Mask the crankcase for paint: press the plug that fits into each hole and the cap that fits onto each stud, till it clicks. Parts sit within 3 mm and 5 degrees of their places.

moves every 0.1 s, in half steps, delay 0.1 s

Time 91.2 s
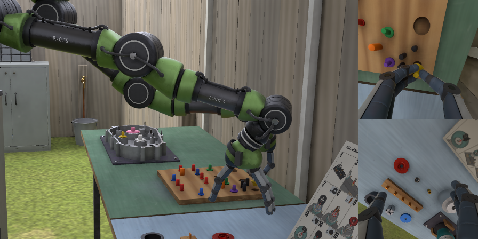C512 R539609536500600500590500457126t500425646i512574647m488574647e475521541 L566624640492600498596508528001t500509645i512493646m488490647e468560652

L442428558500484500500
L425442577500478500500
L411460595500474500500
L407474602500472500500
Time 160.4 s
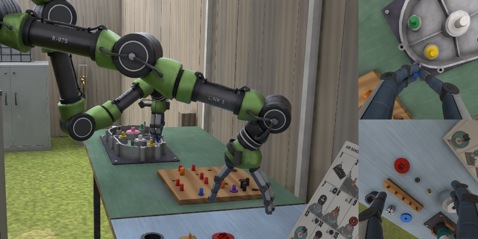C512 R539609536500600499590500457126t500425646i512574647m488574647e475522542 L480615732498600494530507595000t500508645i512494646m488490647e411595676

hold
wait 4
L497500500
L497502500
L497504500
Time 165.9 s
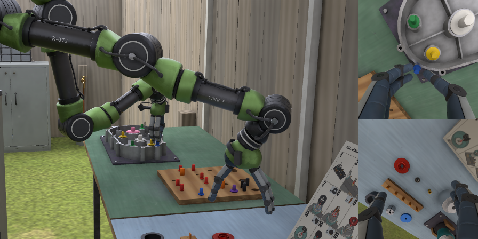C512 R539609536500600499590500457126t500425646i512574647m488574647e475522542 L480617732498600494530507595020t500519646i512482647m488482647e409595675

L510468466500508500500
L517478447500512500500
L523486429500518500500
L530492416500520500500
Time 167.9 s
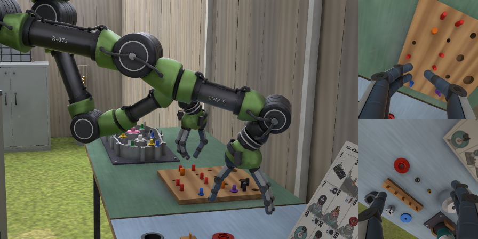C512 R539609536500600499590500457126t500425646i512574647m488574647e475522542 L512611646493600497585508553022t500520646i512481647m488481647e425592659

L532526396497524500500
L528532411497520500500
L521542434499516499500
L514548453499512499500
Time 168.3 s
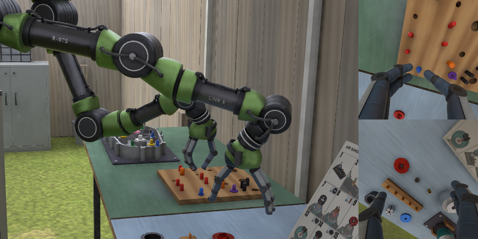C512 R539609536500600500590500457126t500425646i512574647m488574647e475522541 L518616629492600498591509541022t500520646i512481647m488481647e430589653

L508554471
L504552484
L503546497
L501540501
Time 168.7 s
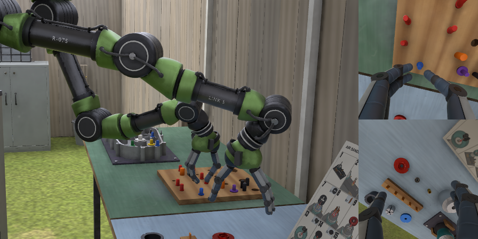C512 R539609536500600500590500457126t500425646i512574647m488574647e475522541 L519624624492600498593509537022t500520646i512481647m488481647e430589651

L502532504
L499526504
L500518503
L499514501
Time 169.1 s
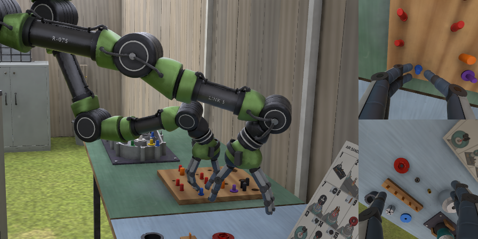C512 R539609536500600500590500457126t500425646i512574647m488574647e475522541 L520630624492600498593508537022t500520646i512481647m488481647e429589652

L500508500
L500506500
hold
L499500501
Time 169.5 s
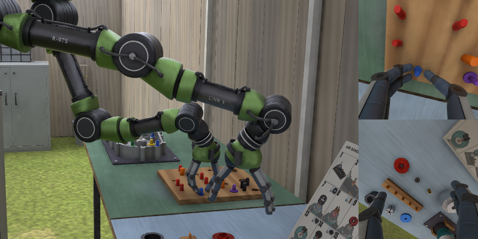C512 R539609536500600500590500457126t500425646i512574647m488574647e475522541 L520632624492600498593508537022t500520646i512481647m488481647e429589652

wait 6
L500500503
hold
hold
hold
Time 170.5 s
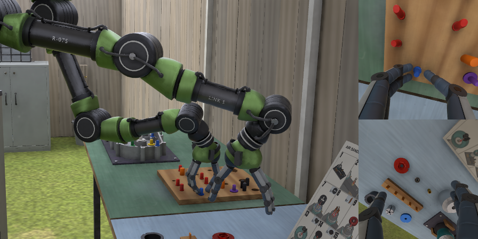C512 R539609536500600500590500457126t500425646i512574647m488574647e475522541 L520632625492600498593508537022t500520646i512481647m488481647e429589652

hold
Lt500495500i500505500m500505500
hold
Lt500495500i500505500m500505500
Lt500495500i500505500m500506500
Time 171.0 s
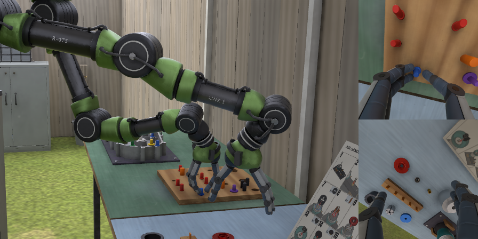C512 R539609536500600500590500457126t500425646i512574647m488574647e475522541 L520632625492600498593508537015t500516646i512484647m488485647e429589652

Lt500495500i500505500m500505500
Lt500495500i500505500m500506500
Lt500494500i500506500m500506500
Lt500497500i500505500m500503500
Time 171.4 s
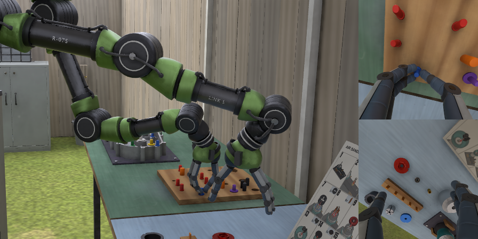C512 R539609536500600500590500457126t500425646i512574647m488574647e475522541 L520632625492600498593508537005t500511646i512489647m488490647e429589652

Lt500500499i500506499m500500499
Lt500496498i500502499m500504498
Lt500494498m500506498
Lt500495498i500499499m500505498
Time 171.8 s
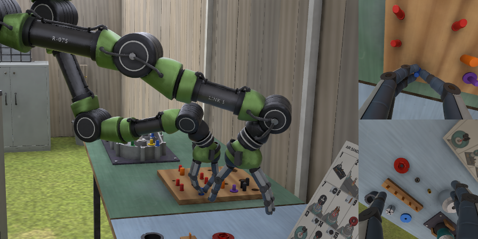C512 R539609536500600500590500457126t500425646i512574647m488574647e475522541 L520632625492600498593508537001t500510646i512493647m488490647e429589652

Li500500499
Li500502499
L496496502
L496492502
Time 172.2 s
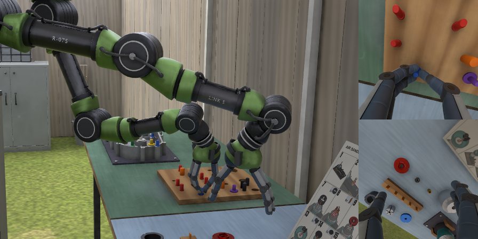C512 R539609536500600500590500457126t500425646i512574647m488574647e475522541 L520632625492600498593508537001t500509645i512492646m488490647e429589652

L496486502
L499478501
L499470501
L497462500
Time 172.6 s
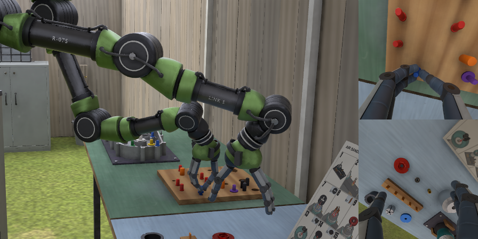C512 R539609536500600500590500457126t500425646i512574647m488574647e475522541 L520630625492600498593508537001t500509645i512493646m488491647e429589652

L496454502
L495446509500498500500
L492440520500496500500
L484442540500490500500
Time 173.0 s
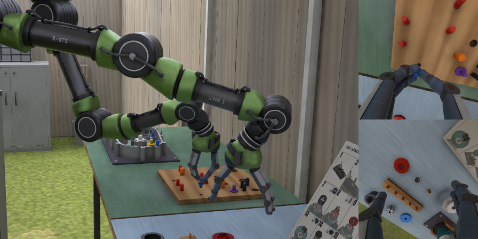C512 R539609536500600500590500457126t500425646i512574647m488574647e475522541 L520622625492600497592508537001t500509645i512493646m488491647e430589651

L472446559500486500500
L462454582500480500500t500496499
L452460598501476501500
L447468609501472501500
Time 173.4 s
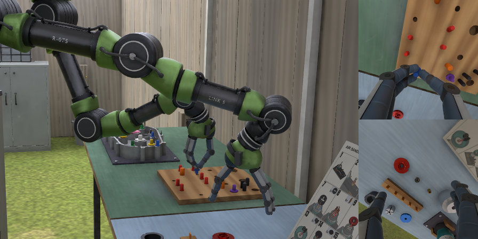C512 R539609536500600500590500457126t500425646i512574647m488574647e475522541 L516614635493600497589508545001t500509645i512493646m488491647e429590654

L441474615501470501500
L439480621500470500500
L436482624500470500500
L436486624500470500500
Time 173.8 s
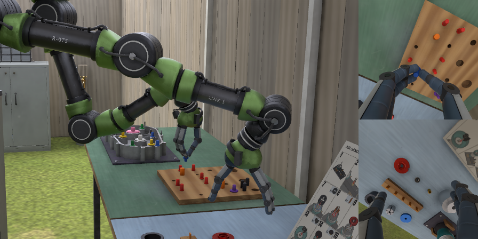C512 R539609536500600500590500457126t500425646i512574647m488574647e475522541 L507610654494600495580508559000t500509646i512493646m488491647e422593660

L434490622501468501500
L434494622501468501500
L436496624501470501500
L439496624501470501500
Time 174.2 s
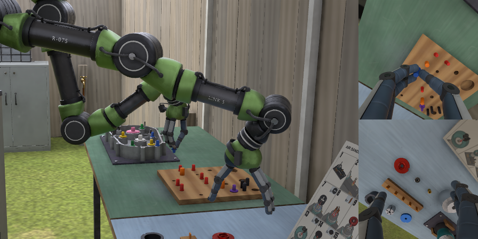C512 R539609536500600500590500457126t500425646i512574647m488574647e475522541 L496608674494600494569508572000t500509646i512493646m488491647e414595665

L439496624501470501500
L437500619501468501500
L436502618501470501500
L437502619503470500500
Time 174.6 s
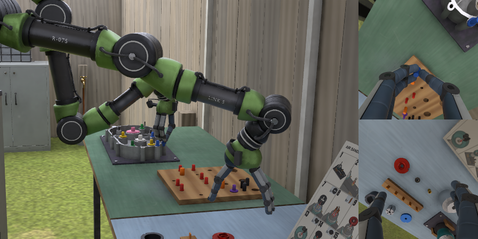C512 R539609536500600500590500457126t500425646i512574647m488574647e475522541 L486608694495600493555509583000t500509646i512493646m488491647e408596668

L437500622503470500500
L437496622503468500500
L437494619500468500500
L440492619500468500500
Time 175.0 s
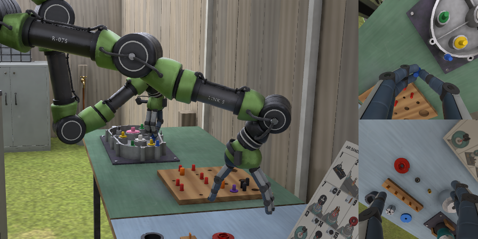C512 R539609536500600500590500457126t500425646i512574647m488574647e475522541 L476608713496600492540508591000t500509646i512493646m488491647e405596670

L441494621501470501500
L441498621501470501500
L440500622503470500500
L440500625503470500500
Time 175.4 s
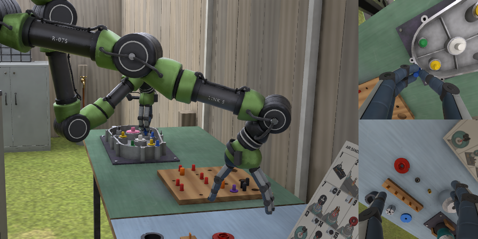C512 R539609536500600499590500457126t500425646i512574647m488574647e475522541 L467608733498600491523509597000t500509646i512493646m488491647e406596674

L439498626503470500500
L440498622501468501500
L440498616501468501500
L440498616501470501500
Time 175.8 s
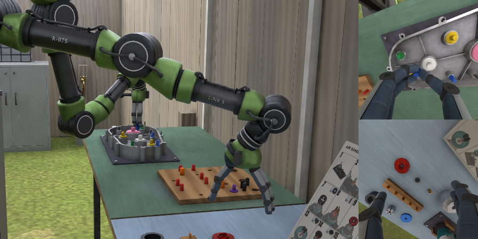C512 R539609536500600499590500457126t500425646i512574647m488574647e475522541 L458608753499600491506509599000t500509646i512493646m488491647e409595682

L439500618503470500500
L434502619503470500500
L433502618503468500500
L432502620501468501500
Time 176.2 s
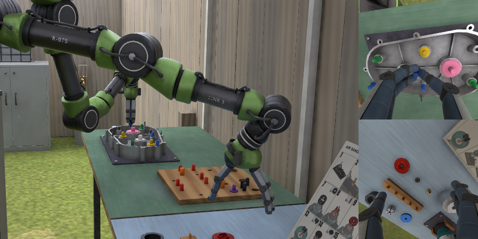C512 R539609536500600499590500457126t500425646i512574647m488574647e475522541 L448608773501600492489508599000t500509645i512493646m488491647e411592692

L433502618500470500500
L436504615500472500500
L438502607503472500500
L446502595503474500500
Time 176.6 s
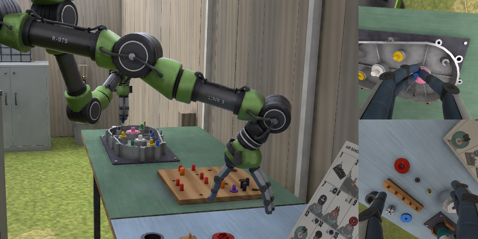C512 R539609536500600499590500457126t500425646i512574647m488574647e475522541 L437609792502600491472509596000t500509645i512493646m488491647e411587705

L454500583503476500500
L464500573503480500500
L468500563501484501500
L471502555501486501500
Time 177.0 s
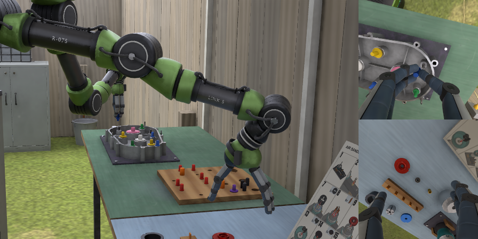C512 R539609536500600499590500457126t500425646i512574647m488574647e475522541 L430610806503600492460509591000t500509645i512493646m488491647e411581716

L473506546500488500500
L478510535501490499500
L482516525
L488518513503496500500
